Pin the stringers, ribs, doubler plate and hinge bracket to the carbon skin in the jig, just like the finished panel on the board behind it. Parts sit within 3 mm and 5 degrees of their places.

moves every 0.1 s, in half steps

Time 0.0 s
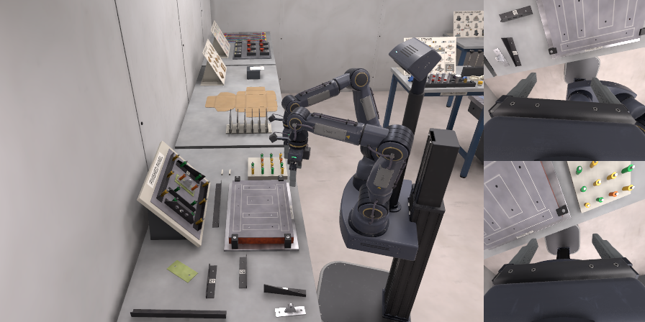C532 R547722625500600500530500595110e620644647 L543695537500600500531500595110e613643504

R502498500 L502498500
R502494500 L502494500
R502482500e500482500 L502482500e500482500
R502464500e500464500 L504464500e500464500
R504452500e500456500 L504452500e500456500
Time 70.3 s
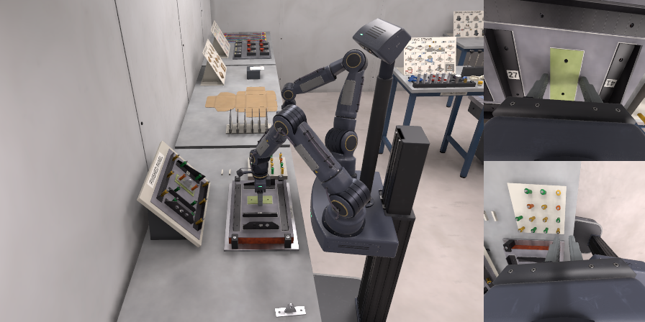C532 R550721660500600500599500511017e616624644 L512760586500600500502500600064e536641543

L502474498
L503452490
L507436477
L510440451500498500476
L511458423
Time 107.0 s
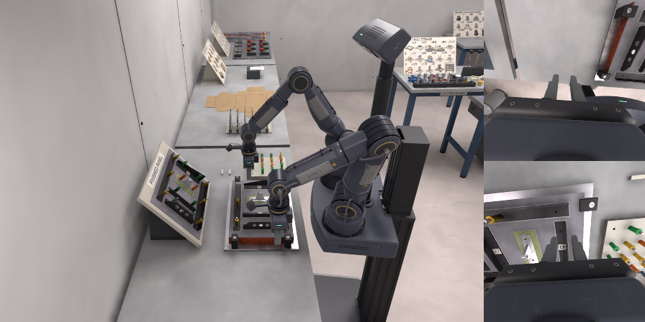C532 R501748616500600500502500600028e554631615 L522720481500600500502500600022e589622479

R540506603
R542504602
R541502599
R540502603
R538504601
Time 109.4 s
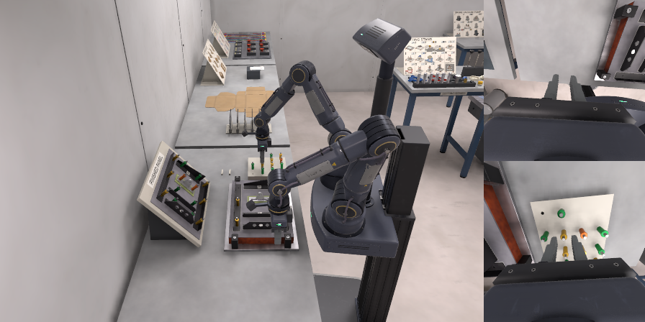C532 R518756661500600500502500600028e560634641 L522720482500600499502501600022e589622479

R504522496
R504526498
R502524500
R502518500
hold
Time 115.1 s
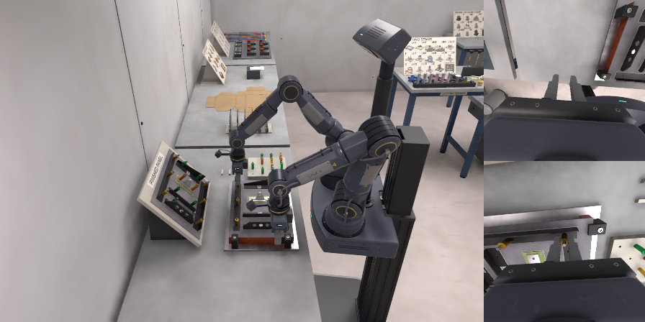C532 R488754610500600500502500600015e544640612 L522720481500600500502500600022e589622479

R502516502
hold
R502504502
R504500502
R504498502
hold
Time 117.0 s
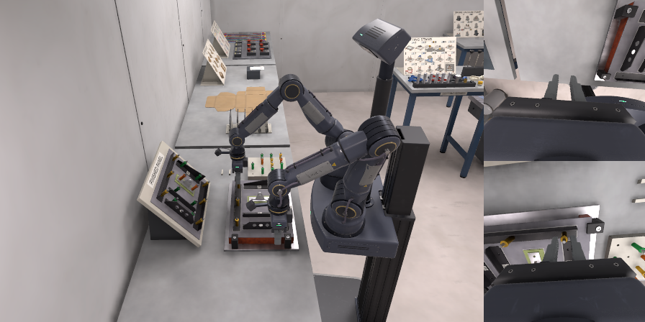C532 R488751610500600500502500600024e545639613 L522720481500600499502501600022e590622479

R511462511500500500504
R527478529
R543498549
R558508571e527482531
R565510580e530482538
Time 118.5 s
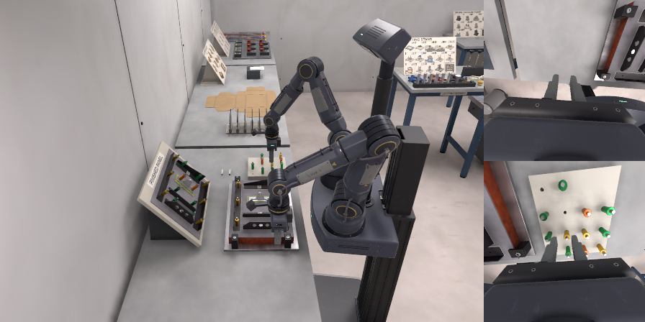C532 R530754659500600499502501600028e568629641 L522720482500600499502501600022e589622479

R513500514
hold
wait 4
R502500498
hold
hold
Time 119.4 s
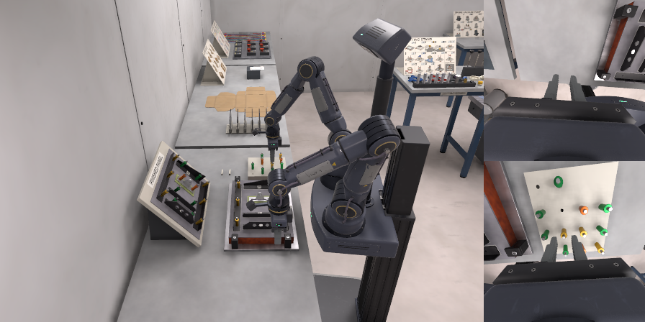C532 R531754660500600500502500600028e569629641 L522720482500600499502501600022e589622479

hold
R502508498
R502518496
R502526498
R502528500
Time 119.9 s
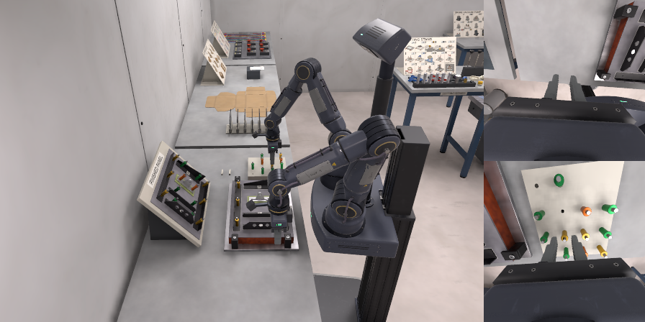C532 R531759660500600500502500600028e566631642 L522720482500600499502501600022e589622479

R502524500
R502518498
hold
R502502500
hold
R502500500502500500472
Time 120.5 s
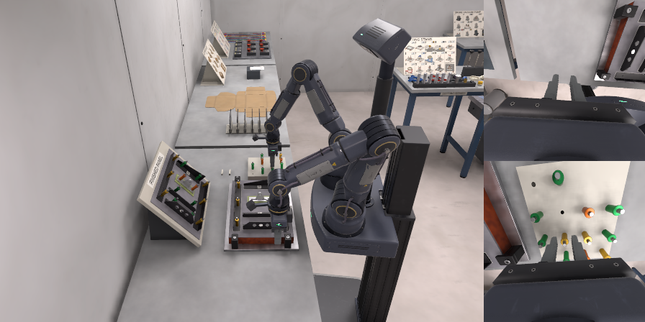C532 R531762660500600500502500600028e563633643 L522720482500600499502501600022e589622479

hold
hold
hold
hold
hold
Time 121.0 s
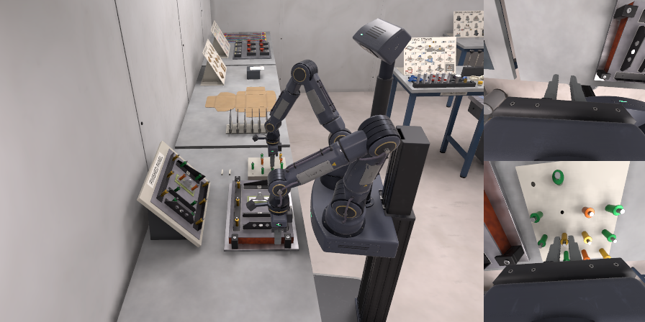C532 R531762660500600500502500600015e562633643 L522720482500600499502501600022e589622479

hold
hold
R500492500
R500482500
R500470500
R502460500
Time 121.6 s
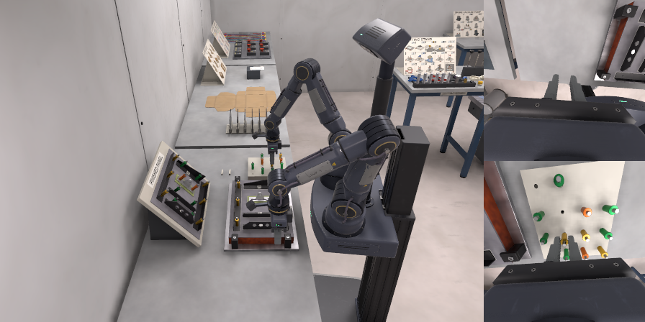C532 R530758660500600500502500600015e565632642 L522720482500600499502501600022e589622479

R502450500
R502442498
R500446496
R502460498
R502476500
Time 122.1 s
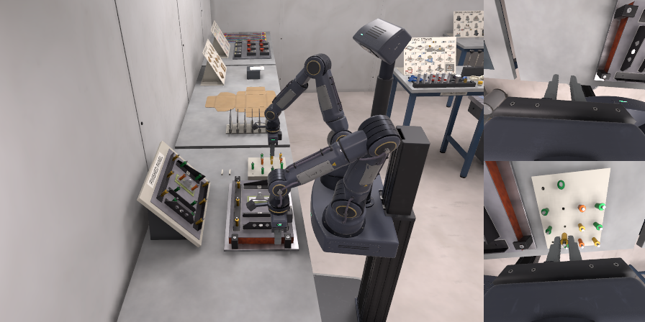C532 R530745660500600501502499600015e575626639 L522720482500600499502501600022e589622479

hold
hold
hold
R502482498
R503464492
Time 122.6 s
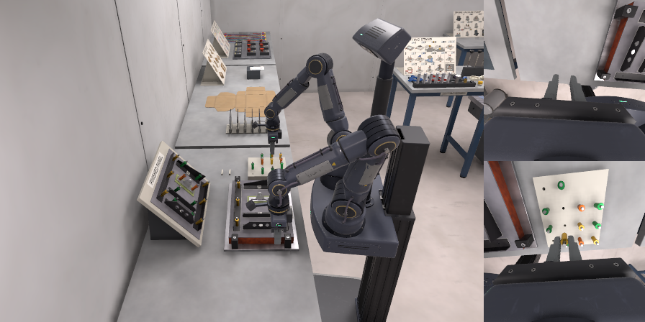C532 R530742659500600500502500600015e577625639 L522720482500600499502501600022e589622479

R503452474
R504456452
R503474424
R506492400
R505502392
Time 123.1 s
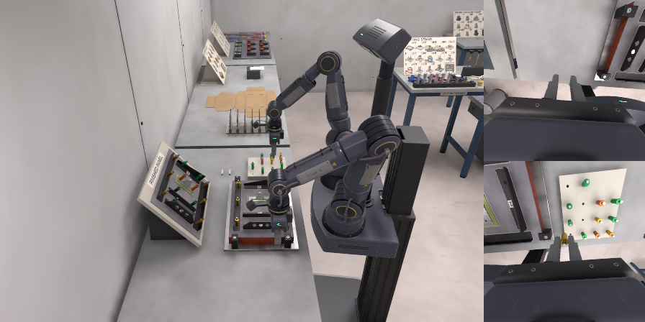C532 R531735644500600501502499600015e586621635 L522720482500600499502501600022e589622479

R503506390
R505508392
R507508390
R507508390
R505506392
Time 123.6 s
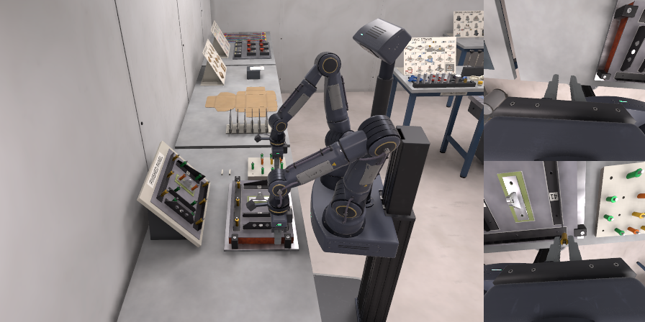C532 R532737615500600501502499600015e583620627 L522720482500600499502501600022e589622479

R505506392e474498447
R504504394e476498443
R504502394e478500443
R505502392e479502441
R505504392e477506437
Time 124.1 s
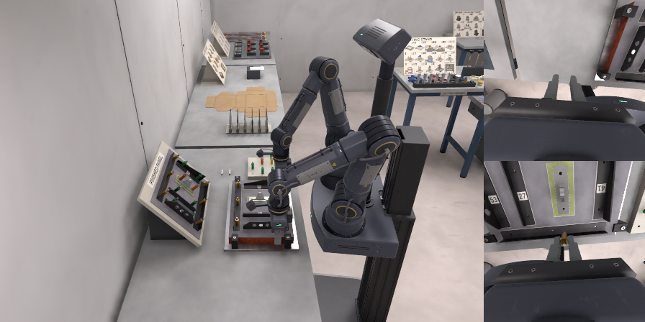C532 R533739582500600501502499600015e576620612 L522720481500600499502501600022e589622479

R503504392e478508433
R501506391e480512429
R503506392
R504506394
R505506402
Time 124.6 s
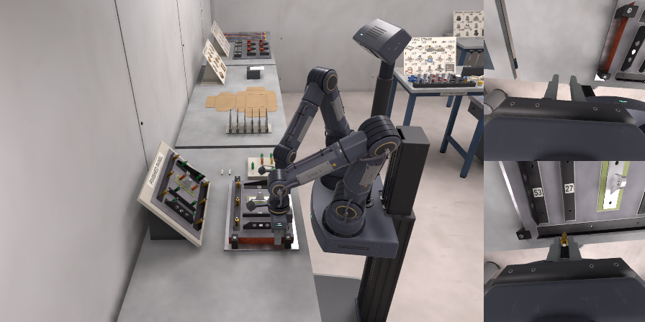C532 R534741553500600501502499600015e571624592 L522720481500600499502501600022e589622479

R507512422
R506518448
R503522476
R503524494
R502516502
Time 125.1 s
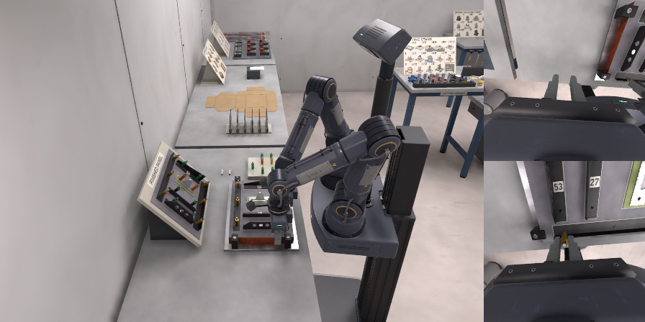C532 R535746544500600501502499600015e569628582 L522720481500600499502501600022e589622479

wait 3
R502498502
hold
R502498504
hold
hold
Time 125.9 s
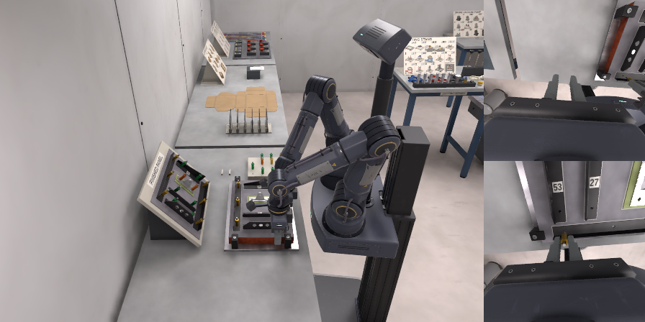C532 R535746544500600501502499600015e568628582 L522720481500600500502500600022e589622479

hold
R504508500498500500500
R504518500
R504522502
R502520502
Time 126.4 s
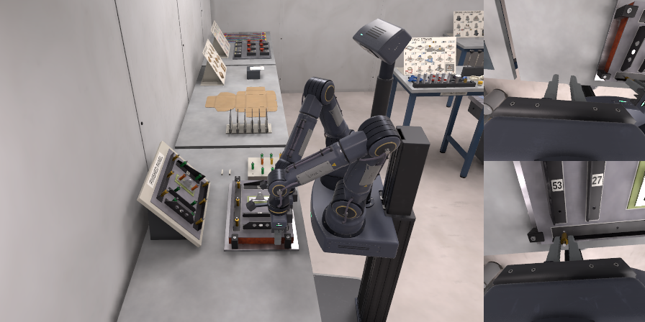C532 R535750544501600500502500600015e567630581 L522720481500600500502500600022e589622479

R502520502
R500522500
R500524500
R500522502
R502518502
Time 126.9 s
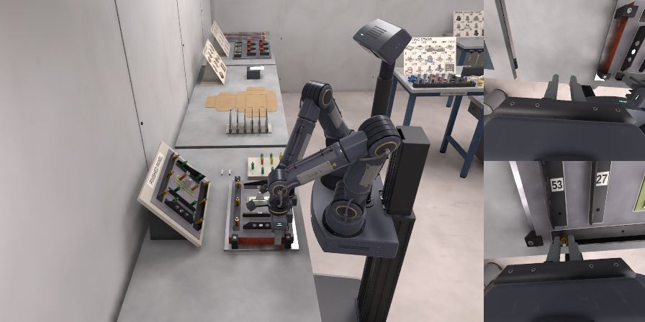C532 R535755544500600500502500600015e564632578 L522720481500600500502500600022e589622479

hold
R504504502
R504500502
R504498502
hold
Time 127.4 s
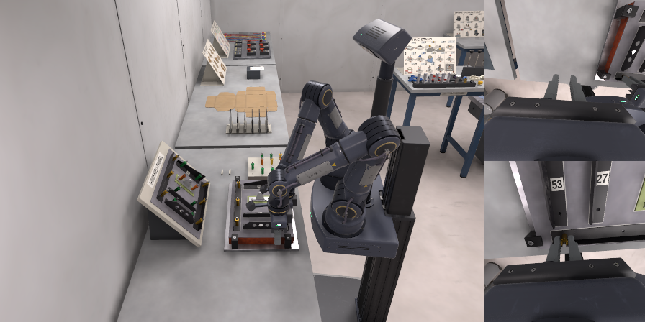C532 R535755544500600500502500600015e565632578 L522720481500600500502500600022e589622479

hold
R502498502500500500515
R502498502500500500509
hold
hold
hold
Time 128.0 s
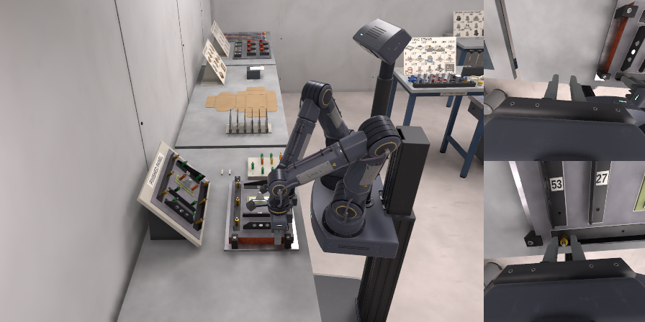C532 R535755544501600500502500600024e565632578 L522720481500600500502500600022e589622479

hold
R502490502
R504474502
R503462506
R502458514
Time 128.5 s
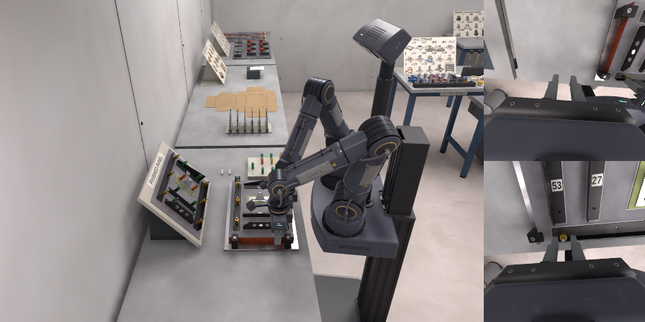C532 R535749544500600500502500600024e567630581 L522720481500600500502500600022e589622479

R500468534500500500504
R499484564
R499500591
R500504605
R501504611
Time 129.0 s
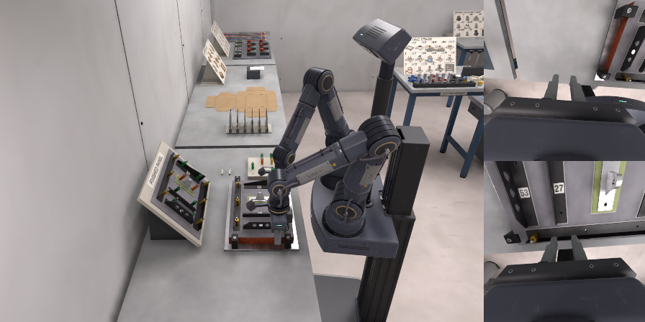C532 R534747565500600499502501600028e568625594 L522720481500600500502500600022e589622479

R501502613
R501502615
R498500617
R498500617
R498500619
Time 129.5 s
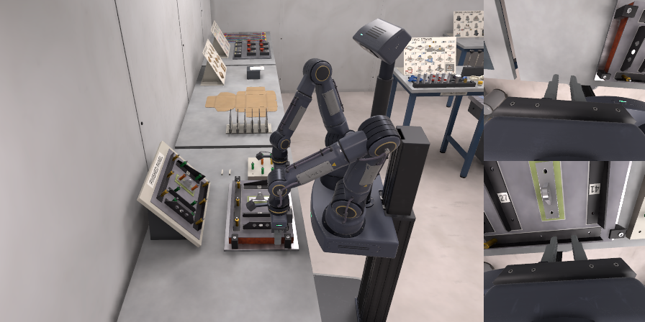C532 R533747596500600499502501600028e570622613 L522720481500600500502500600022e589622479

R498502617
R499502613
R499502613
R501502611
R503502611
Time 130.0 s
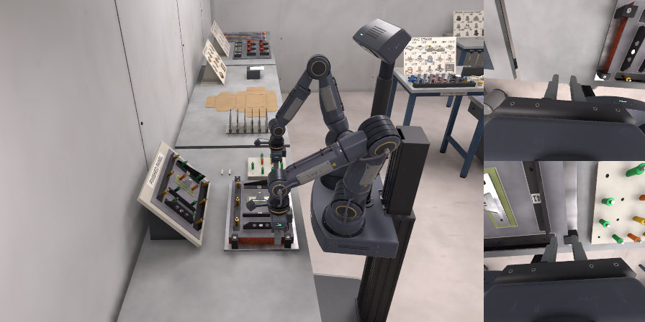C532 R532748626501600499502501600028e574623629 L522720482500600500502500600022e589622479

R501502609
R499502611
R499502613
R497504614
R495504610
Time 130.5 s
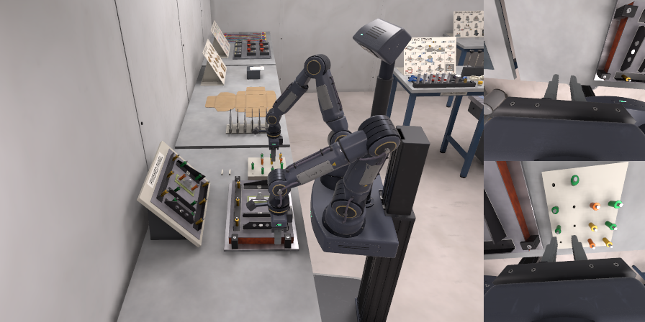C532 R531749656501600499502501600028e575626641 L522720482500600500502500600022e589622479

R496506600
R501510581
R503518557
R503524529
R503522508
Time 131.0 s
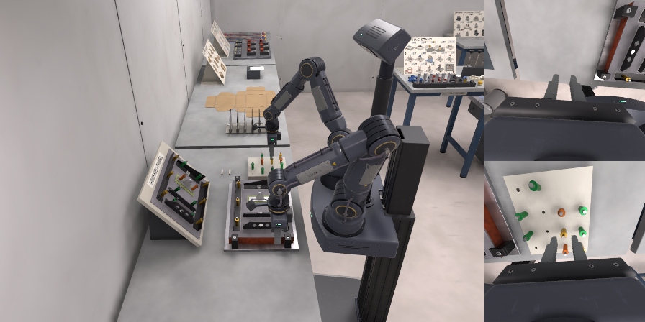C532 R531753672501600499502501600028e571632648 L522720482500600499502501600022e589622479

hold
hold
hold
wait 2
R500500498
hold
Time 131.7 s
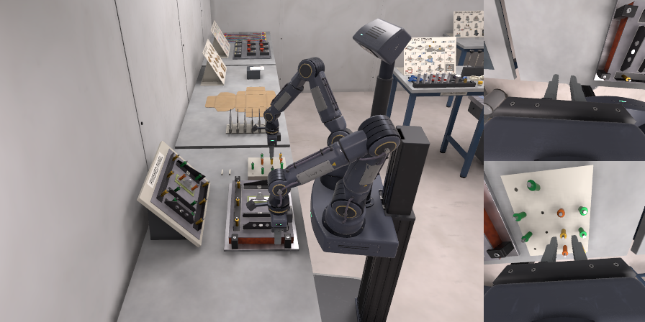C532 R531755672500600499502501600028e570632648 L522720482500600499502501600022e589622479

hold
R502498498
hold
R502500498
R504508498
R506518497
R504524496
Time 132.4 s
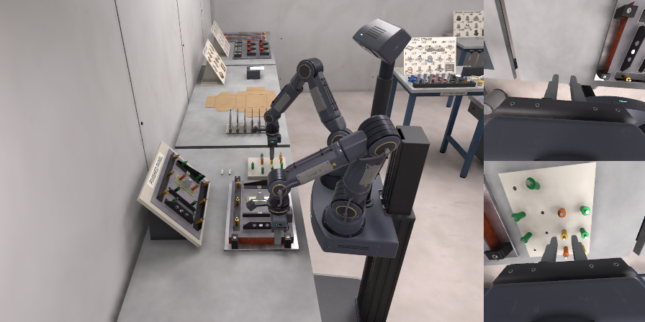C532 R531757671500600499502501600028e569633649 L522720482500600499502501600022e589622479

R502528498
R502526498
R502518498
R504510498
R502502500
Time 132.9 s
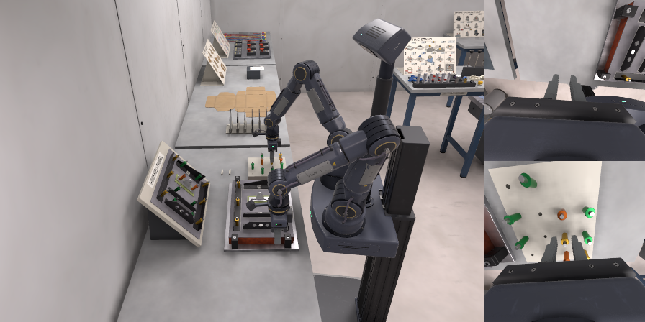C532 R531763671500600499502501600028e566636651 L522720482500600499502501600022e589622479

hold
R502498500502500500472
hold
hold
hold
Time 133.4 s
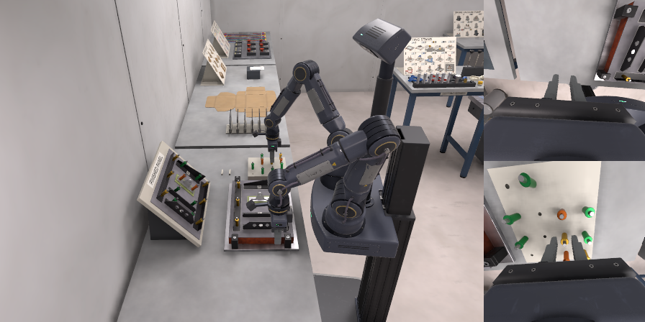C532 R531762671500600500502500600028e565636650 L522720482500600499502501600022e589622479

hold
hold
hold
R500488500
R500476500
R502462502
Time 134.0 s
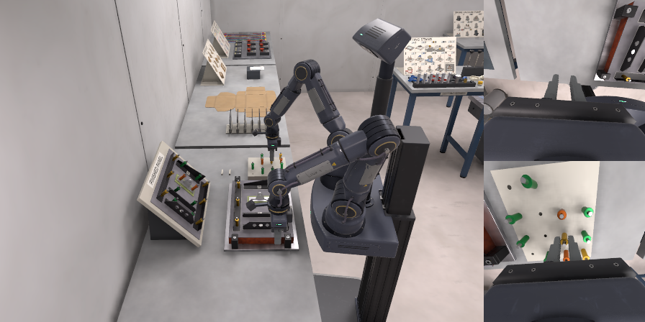C532 R531761671501600500502500600015e567635650 L522720482500600499502501600022e589622479

R504452502
R502442500
R502440498
R502452498
R502470498
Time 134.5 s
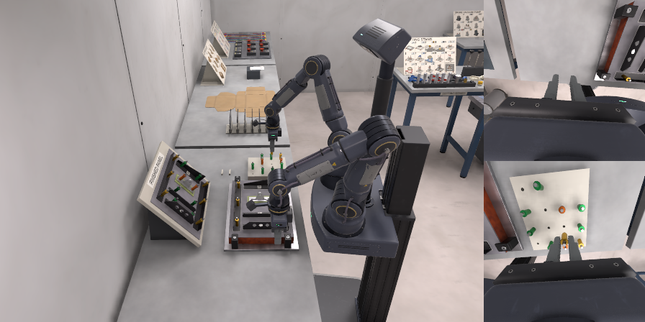C532 R531746671500600500502500600015e576628646 L522720482500600499502501600022e589622479

R502486498
hold
hold
R502500500
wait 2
R503484494
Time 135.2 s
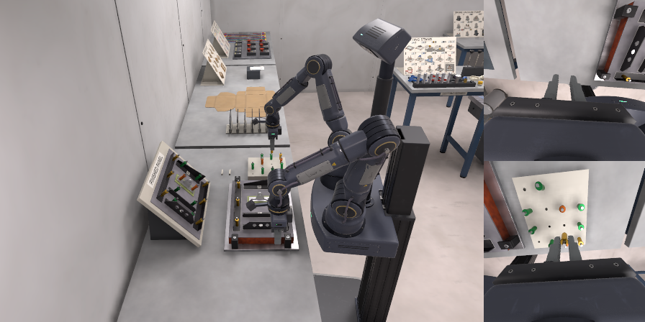C532 R531745671500600500502500600015e577628645 L522720482500600499502501600022e589622479

R504472486
R504472464
R505482440
R504492416
R504498400
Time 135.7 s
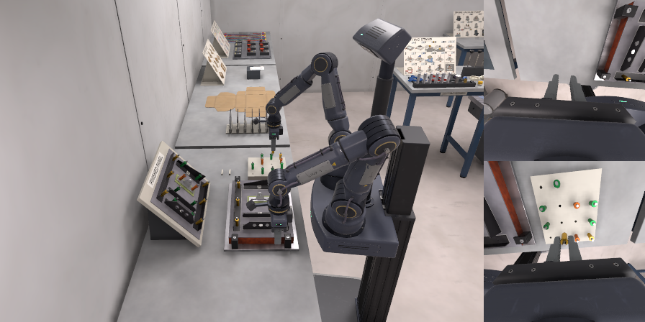C532 R532740662500600501502499600015e583624641 L522720482500600499502501600022e589622479

R505500390
R507504392
R507504390
R507504392
R507502390
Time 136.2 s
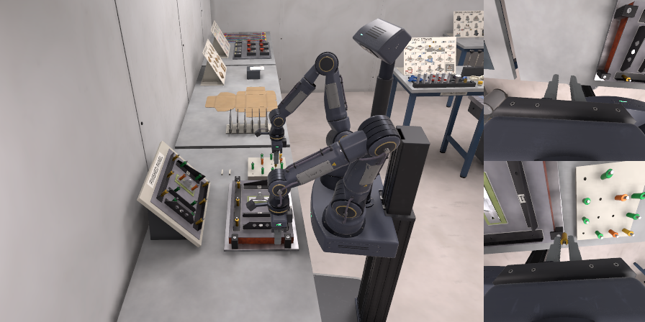C532 R533741630500600501502499600015e583622635 L522720482500600499502501600022e589622479

R505500390
R503500388e475494457
R505502390e472496450
R507504388e472498446
R507504390e472500444
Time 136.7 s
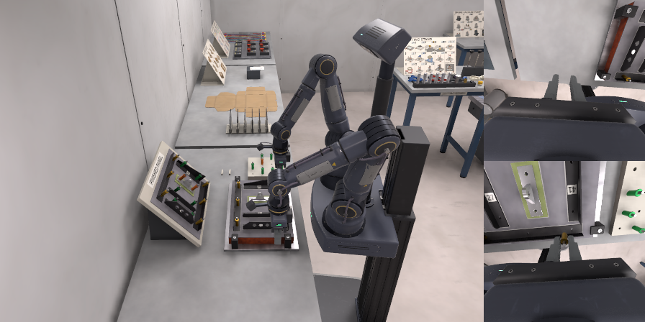C532 R535742600500600501502499600015e577621623 L522720481500600499502501600022e589622479

R506502394
R508502400
R505508424
R502514448
R503520474
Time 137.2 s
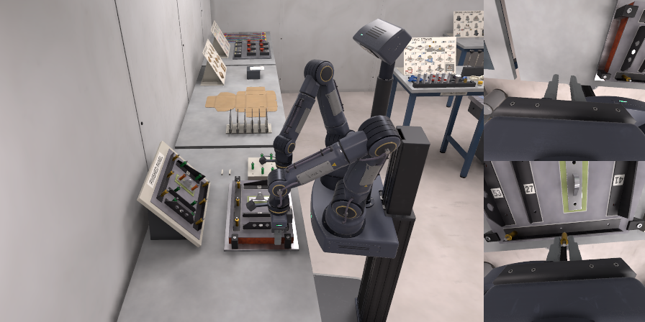C532 R536744577500600501502499600015e570622608 L522720481500600499502501600022e589622479

R505522495
R504516502
hold
hold
R502498502
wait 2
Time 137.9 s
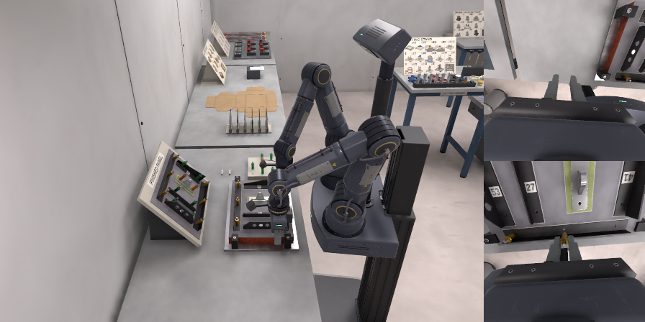C532 R536747576500600500502500600015e568623606 L522720481500600500502500600022e589622479

R502498502
hold
R502500502
R502500502
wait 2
R504508500498500502500
R504516498
R502518500
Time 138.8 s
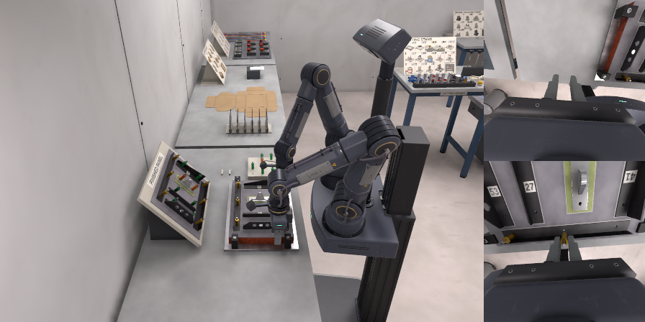C532 R536749576500600499502501600015e567624605 L522720481500600500502500600022e589622479

R502518502
R502520502
R502522502
R502522502
R500520502
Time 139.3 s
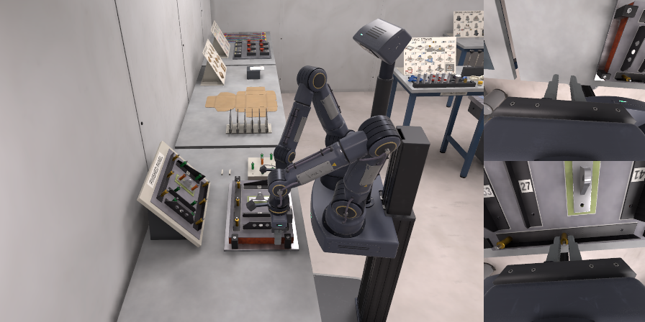C532 R536754576500600499502501600015e563626602 L522720481500600500502500600022e589622479

R502516502
hold
R502502502
R502498502
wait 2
R502498502500500500515
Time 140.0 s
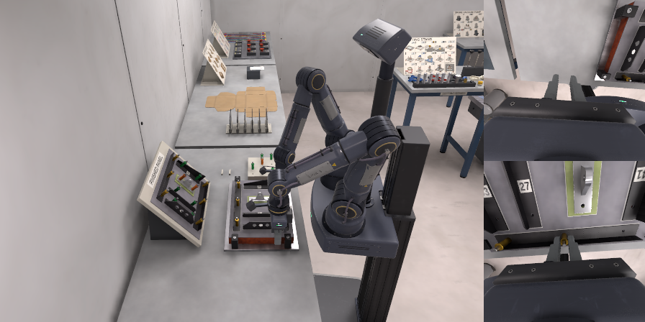C532 R536755576500600499502501600015e562627602 L522720481500600500502500600022e589622479

R502498502500500500509
hold
hold
hold
hold
R502496500
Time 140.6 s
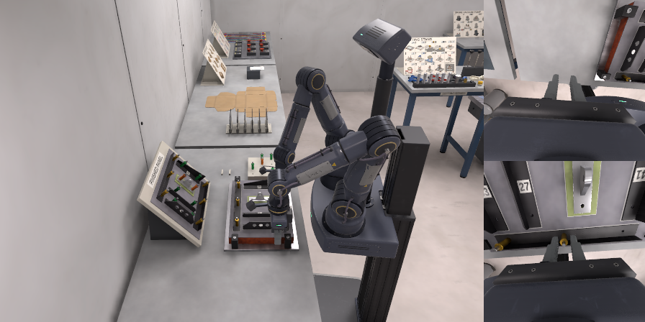C532 R536755576500600499502501600024e562627602 L522720481500600500502500600022e589622479

R502484500
R504468500
R505460507
R504464519500500500504
R505480545
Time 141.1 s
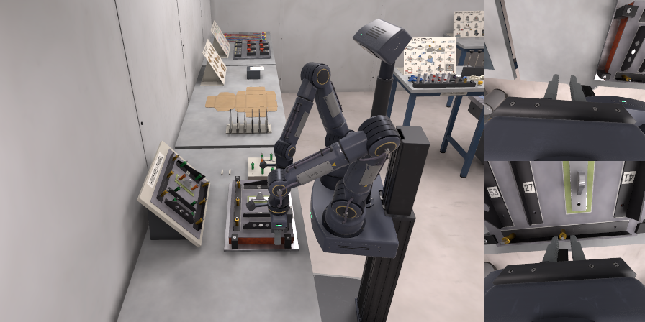C532 R536748577500600499502501600024e568623607 L522720481500600500502500600022e589622479

R508498573
R511508596
R511508608
R511508612
R509508614
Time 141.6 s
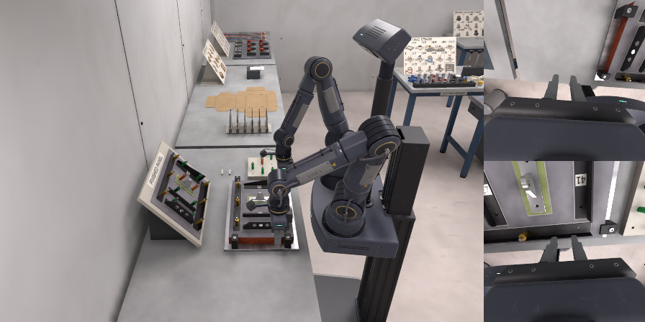C532 R537748600500600499502501600028e573622623 L522720481500600500502500600022e589622479

R507506610
R508506608
R510506606
R509506610
R511508610
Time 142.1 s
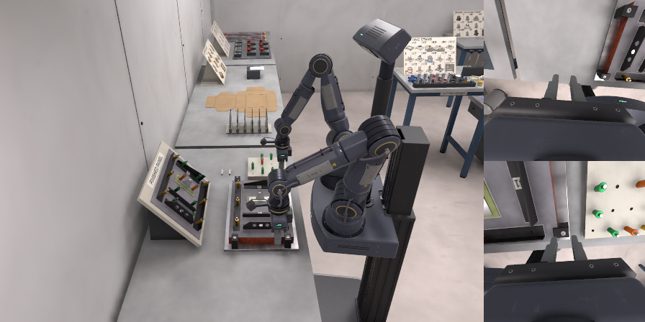C532 R539751632500600499502501600028e578624636 L522720482500600500502500600022e589622479

R511508612502500500500
R511508610
R511508612
R511510608
R512510606
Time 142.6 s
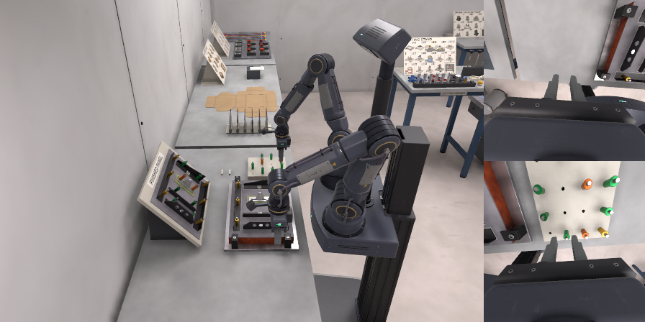C532 R541753661500600499502501600028e580628646 L522720482500600500502500600022e589622479

R510508602
R509504592
R506502565
R505500541
R502500516
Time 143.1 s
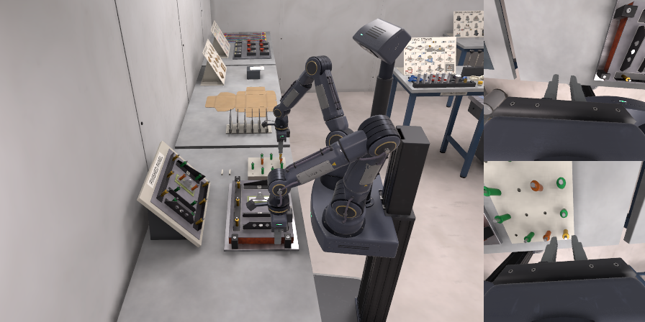C532 R543755682500600499502501600028e579632654 L522720482500600499502501600022e589622479

hold
hold
R502498498
hold
hold
R502498496
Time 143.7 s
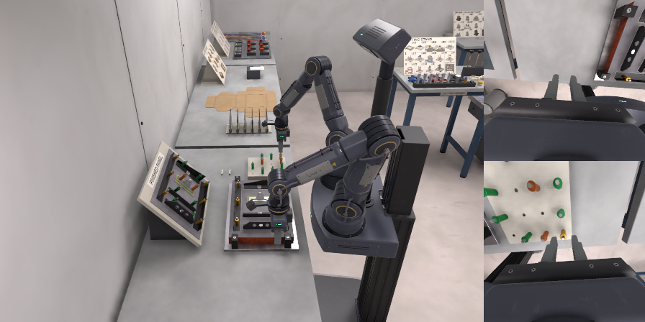C532 R543755683500600500502500600028e579632654 L522720482500600499502501600022e589622479

hold
hold
hold
R504508498
R504518496
